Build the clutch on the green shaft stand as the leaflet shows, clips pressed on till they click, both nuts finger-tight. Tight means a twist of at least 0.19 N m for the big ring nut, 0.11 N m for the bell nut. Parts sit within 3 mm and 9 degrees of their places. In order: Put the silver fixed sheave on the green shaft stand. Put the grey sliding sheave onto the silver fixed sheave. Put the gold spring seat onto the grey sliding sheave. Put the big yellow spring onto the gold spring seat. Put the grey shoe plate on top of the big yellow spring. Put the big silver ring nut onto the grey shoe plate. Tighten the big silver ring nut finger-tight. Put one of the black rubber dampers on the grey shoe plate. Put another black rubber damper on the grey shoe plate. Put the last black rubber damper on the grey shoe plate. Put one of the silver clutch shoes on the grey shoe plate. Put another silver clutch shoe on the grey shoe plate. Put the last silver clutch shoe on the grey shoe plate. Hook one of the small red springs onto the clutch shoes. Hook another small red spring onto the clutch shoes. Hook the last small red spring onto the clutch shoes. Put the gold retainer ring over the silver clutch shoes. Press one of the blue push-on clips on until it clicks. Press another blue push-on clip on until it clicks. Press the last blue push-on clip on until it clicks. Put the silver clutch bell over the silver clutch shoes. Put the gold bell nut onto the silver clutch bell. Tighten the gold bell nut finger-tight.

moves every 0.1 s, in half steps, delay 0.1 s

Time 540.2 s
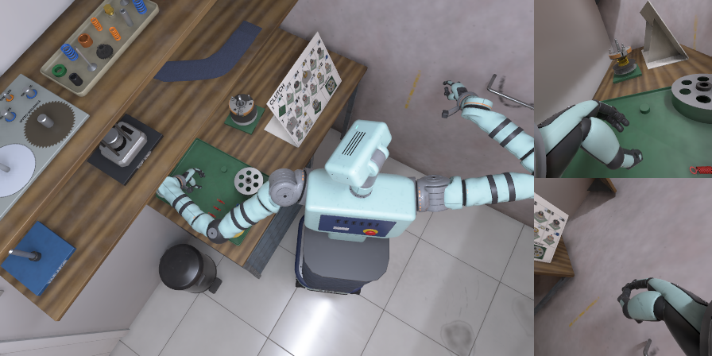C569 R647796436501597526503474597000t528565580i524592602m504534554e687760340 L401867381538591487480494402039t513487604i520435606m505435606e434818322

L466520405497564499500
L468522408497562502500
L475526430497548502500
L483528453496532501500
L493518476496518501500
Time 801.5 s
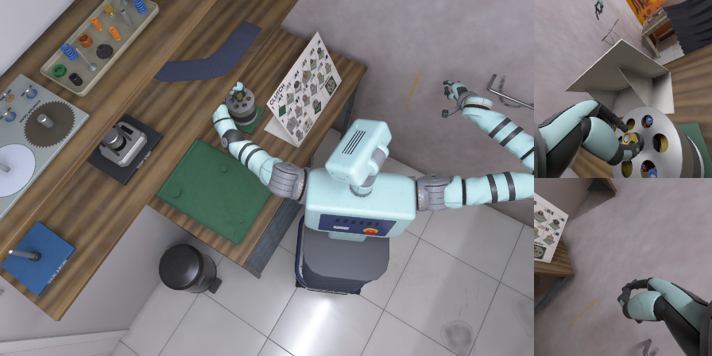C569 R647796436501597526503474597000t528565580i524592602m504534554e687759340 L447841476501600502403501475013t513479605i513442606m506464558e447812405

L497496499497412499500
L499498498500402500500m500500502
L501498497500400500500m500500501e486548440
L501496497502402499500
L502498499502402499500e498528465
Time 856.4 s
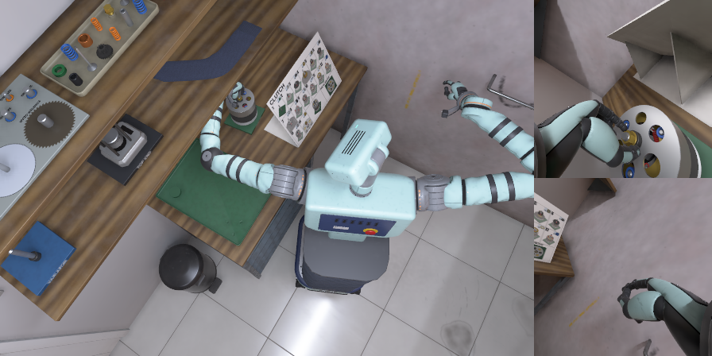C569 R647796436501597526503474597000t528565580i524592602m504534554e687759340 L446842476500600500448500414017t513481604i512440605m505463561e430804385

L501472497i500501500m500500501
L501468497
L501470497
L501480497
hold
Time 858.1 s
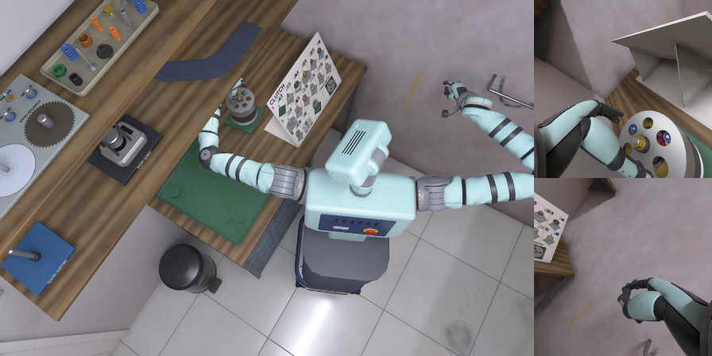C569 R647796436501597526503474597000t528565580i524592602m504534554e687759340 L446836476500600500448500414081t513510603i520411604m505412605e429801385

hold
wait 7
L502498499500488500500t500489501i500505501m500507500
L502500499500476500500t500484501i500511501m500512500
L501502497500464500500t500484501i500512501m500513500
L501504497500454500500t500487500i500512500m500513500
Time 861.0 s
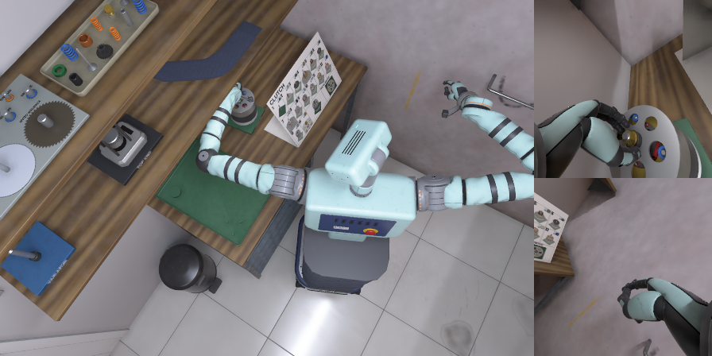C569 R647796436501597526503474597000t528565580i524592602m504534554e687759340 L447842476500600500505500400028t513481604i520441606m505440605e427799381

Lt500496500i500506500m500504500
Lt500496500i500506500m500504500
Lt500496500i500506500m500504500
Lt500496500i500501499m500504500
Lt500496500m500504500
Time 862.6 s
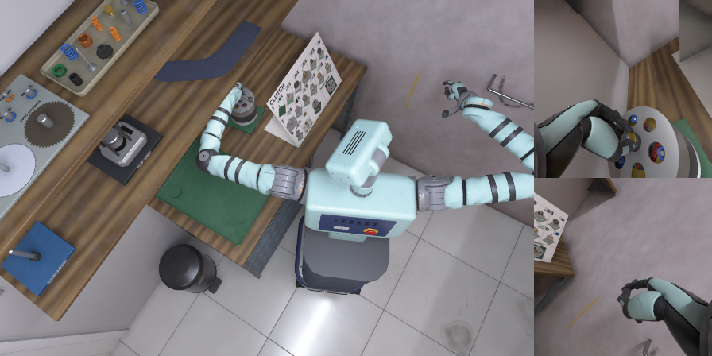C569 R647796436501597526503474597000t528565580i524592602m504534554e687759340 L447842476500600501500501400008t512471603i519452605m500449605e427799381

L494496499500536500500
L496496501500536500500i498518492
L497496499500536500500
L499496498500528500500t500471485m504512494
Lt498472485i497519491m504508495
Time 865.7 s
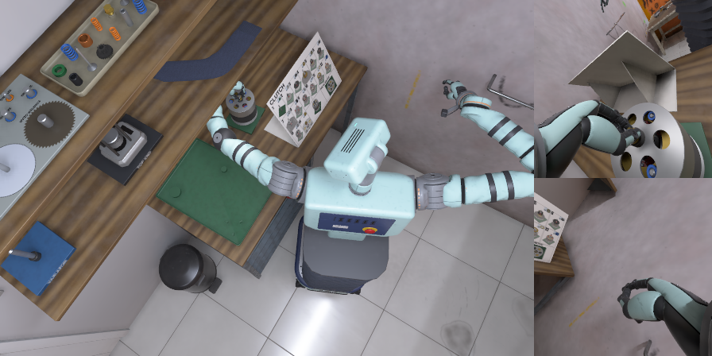C569 R647797437501597526503474597000t528565580i524592602m504534554e687759339 L446842478501600501404501471000t530467602i519450606m506462601e441803403

Lt492473487i497520492
L501494487t490481492i499514494m500496500
Lt488502501i500496499m501484504
Lt487520503i497488499m501475505
Lt486525503i499487499m501473505
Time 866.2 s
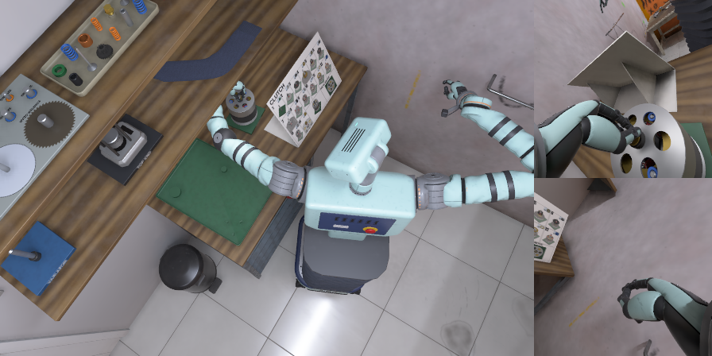C569 R646796437501597526503474597000t528565580i524592602m504534554e687759339 L446842477501600501404501471000t529466601i521447606m505460600e441803402

Lt486525502i500487499m500473506
Lt491510500i500493500m499485501
Lt495501500i500498500m500496500
Lt498497500m500502500
hold
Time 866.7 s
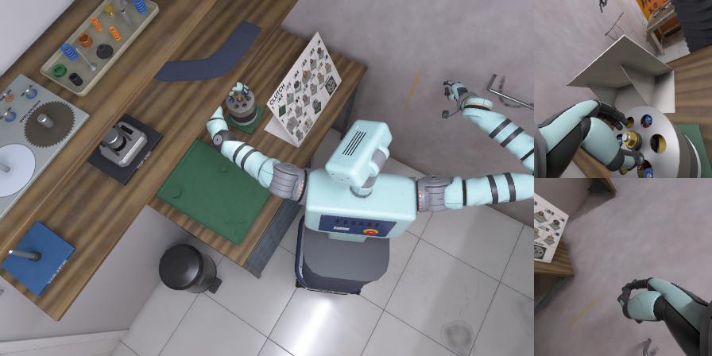C569 R647796436501597526503474597000t528565580i524592602m504534554e687760340 L447842476500600500404501471044t512489604i520434605m505431605e441803402

hold
Lm500501500
hold
hold
hold
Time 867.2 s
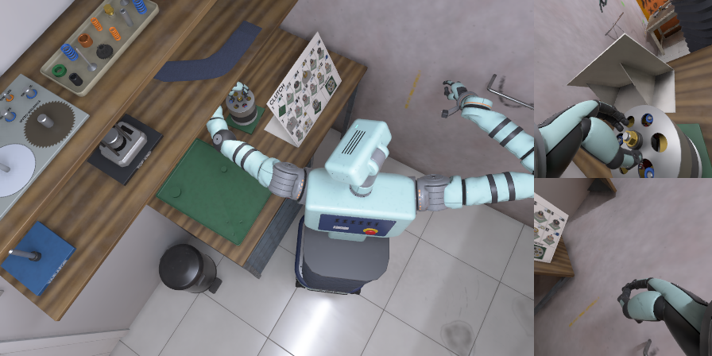C569 R647796436501597526503474597000t528565580i524592602m504534554e687759340 L446842476500600500404501471041t512487604i520434605m505434605e441803402

hold
hold
L499496498500492500500t500497500i500503500m500503500
L499496498500484500500t500495500i500505500m500505500
L500496500500482500500i500505500m500505500
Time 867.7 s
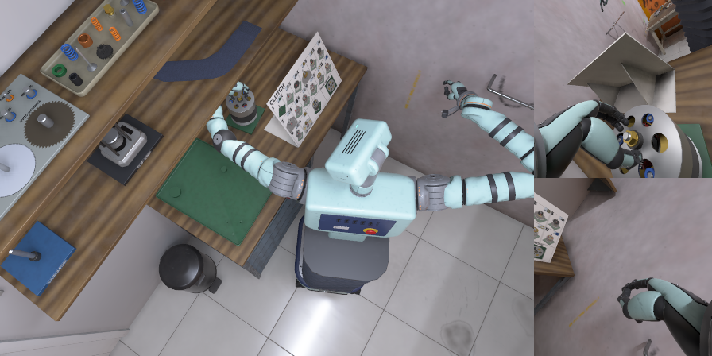C569 R647796436501597526503474597000t528565580i524592602m504534554e687759340 L446842476500600500406500467038t513486604i520436605m505435605e440804401

L498496501500484500500t500496500i500505500m500505500
L500496500500490500500t500496500m500504500
Lt501493499i499503500m500504499
Lt500499500i500501500m500501500
Lt500495499i500503499m500503499
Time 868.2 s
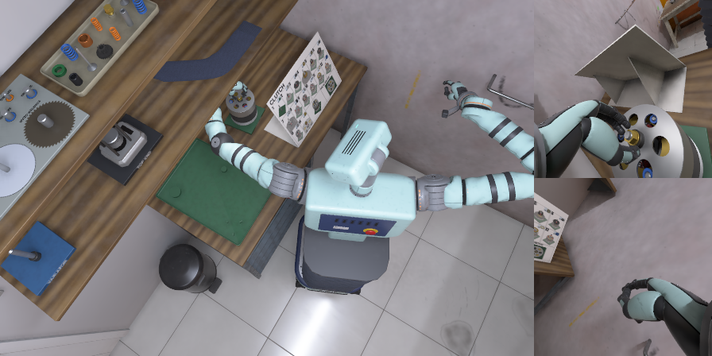C569 R647796436501597526503474597000t528565580i524592602m504534554e687759340 L446842477500600500409500458024t513479604i520442605m505442605e439804399

Lt500501500i501500500m500499500
Li500499500
Lt500500501i500501501m500502501
L499496498500498500500t500497500i500504500m500504500
L499496498500496500500t500496500i500505500
Lt500495500i500506500m500505500
Li500505500m500504500
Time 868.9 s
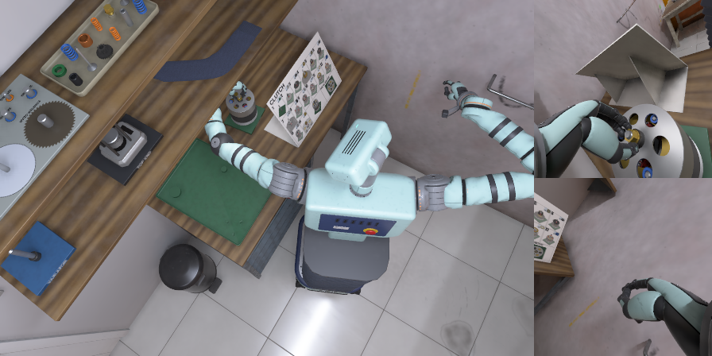C569 R647796436501597526503474597000t528565580i524592602m504534554e687759340 L446842477501600500410500457016t513475604i520446606m505446605e438804399

Lt500496500i499500500m500504500
L501498497t500501500m500505500
Lm500505500
Lt500499500i500502500m500501500
L501498497500508500500t501486496i499508498m500505497
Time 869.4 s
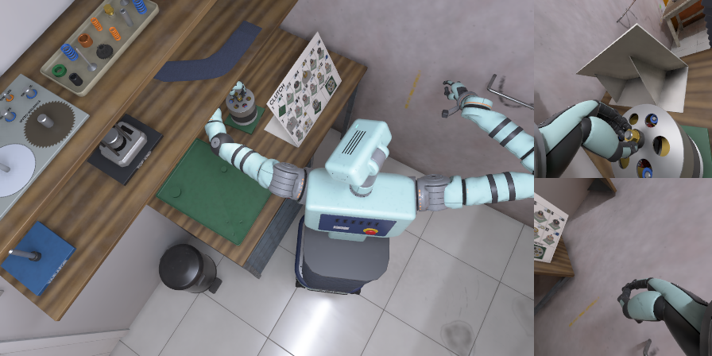C569 R647796436501597526503474597000t528565580i524592602m504534554e687759340 L446842477501600500410500457014t513475605i520446606m505451606e438804399

L501496497500514500500t502474490i498514495m499510494
L501496497500510500500m499511494
hold
Lt502474488i498514494m500511494
Lt502471486i498516493m500512493
L502496496501502502500t503469484i498518493m500514492
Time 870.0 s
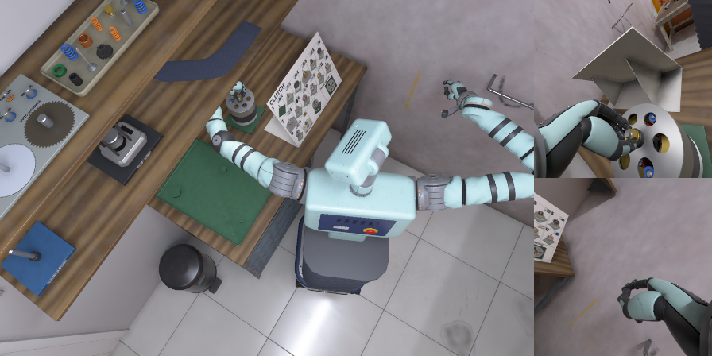C569 R647796436501597526503474597000t528565580i524592602m504534554e687759340 L446842477501600500407501463009t514472604i519448605m504452605e440804401

L502496496501510502500
L504496495500518500500i498519492m500505498
L507496496500522500500t502470484i497521491m500500501
L507496496500522500500i496522490m501494504
L506496491498516501500t505472486i496522491m500504498
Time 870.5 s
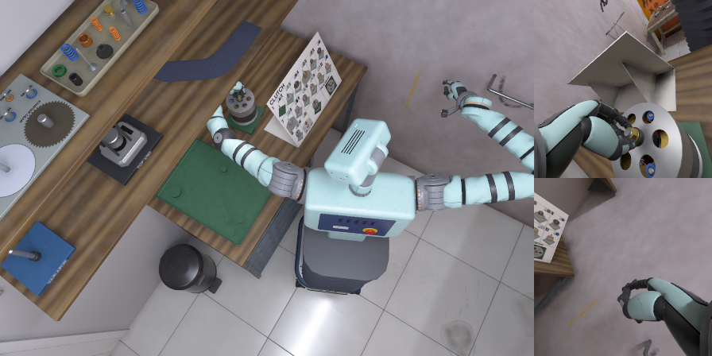C569 R646796437501597526503474597000t528565580i524592602m504534554e687759340 L446842478501600500403501475000t509466602i519447605m504461601e443802405

Lt509477488i499521491
L503496491
Lt510474486i497521491m500508495
L501496487t509473485i497518493
L496496491t507478488m500511494
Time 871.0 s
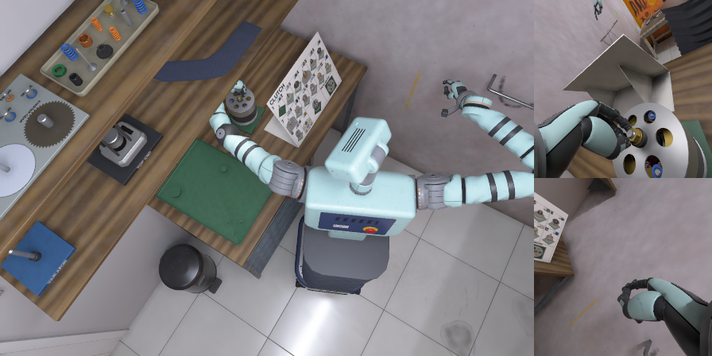C569 R647797437501597526504474597000t528565580i524592602m504534554e687759339 L447842478501600500402501480000t511459600i521454604m504456603e444802406

L492496496m499513493
Lt505480488m499514493
Lt503481489i493512495
Lt501492496i494504498m499505497
Lt498520506i497491501m501487503
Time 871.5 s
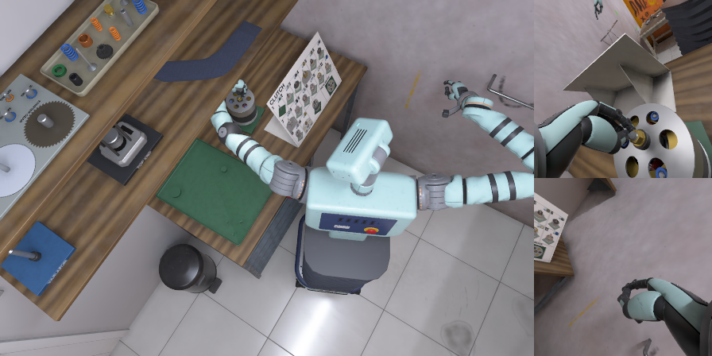C569 R647797436501597526503474597000t528565580i524592602m504534554e687759339 L447842479501600500402501480000t515452598i523455604m505460602e445801408

Lt499535508i500485500m501473505
Lt499535508i501485500
Lt499537508i499486500m500483503
Lt499544506m500490501
Lt499547504i499496500
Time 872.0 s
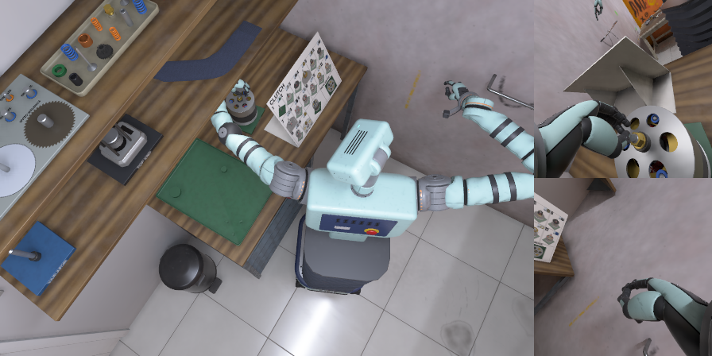C569 R648797436500597526504474597000t528565580i524592602m504534554e687759340 L448840478501600500402501480012t514461599i521435605m505438605e445801408

Lt499551502
Lt500548498
Lt502507499
Lt501485502
L506490498501498502500
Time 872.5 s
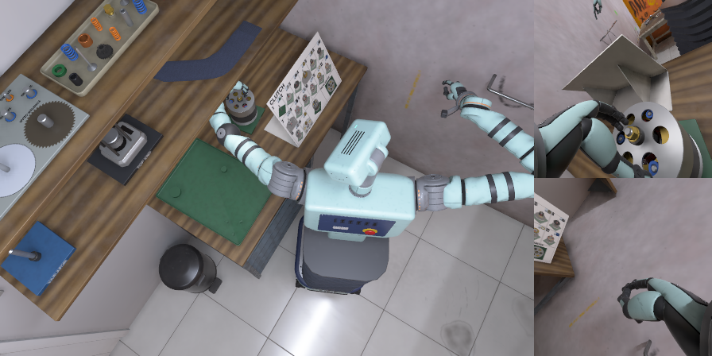C569 R646796436501597526503474597000t528565580i524592602m504534554e687759340 L445842478501600500402500480062t513508602i520433605m505433606e445801408

L503474498501488502500t501486501
L501458497500476500500t499493500
L499452496501470497500t499496500
L499456496502472499500
L501472497502484499500
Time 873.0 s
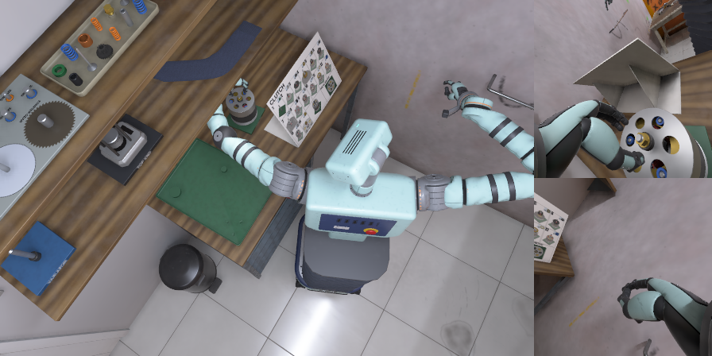C569 R647796436501597526503474597000t528565580i524592602m504534554e687759340 L446834478500600500407500462045t513490604i520433605m505433606e439799401

hold
hold
hold
L500494471500492500500t500503500i500497500m500497500
L499492441500482500500t500508500i500491500m500491500
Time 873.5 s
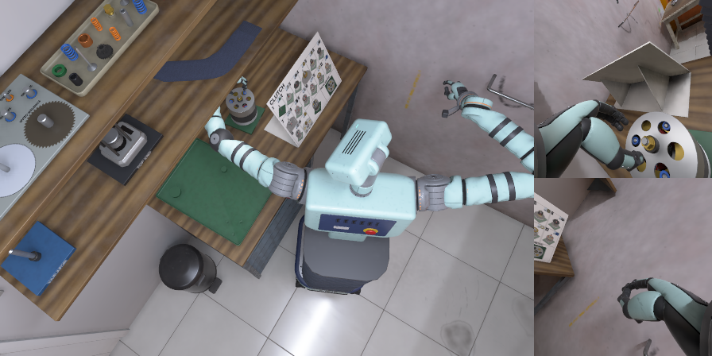C569 R647797436501597526503474597000t528565580i524592602m504534554e687759340 L446832478501600500409501458044t513489605i520432605m505433606e436799398

L499490416500476500500t500512500i500487500m500487500
L501490403499474498500t500510500i500490500
L503490400499474498500
L504490401499472498500
L507490402499472498500e479482386
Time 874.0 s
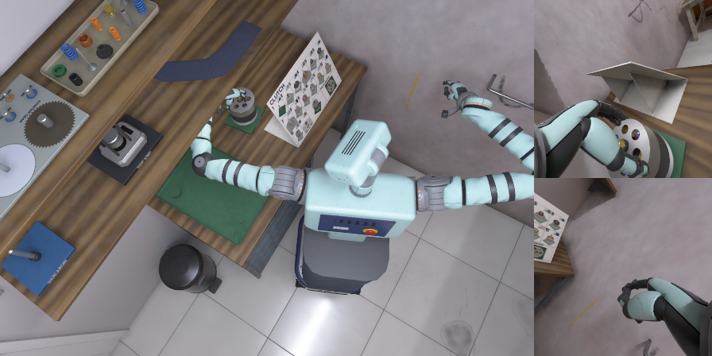C569 R647796436501597526503474597000t528565580i524592602m504534554e687759340 L446830457500600501420500439069t513501605i520420606m505420606e424795373

L507490402499474498500e491508393
L504490401497474499500e500520392
L502490402497474499500
L500490413497476499500
L499492431497480499500
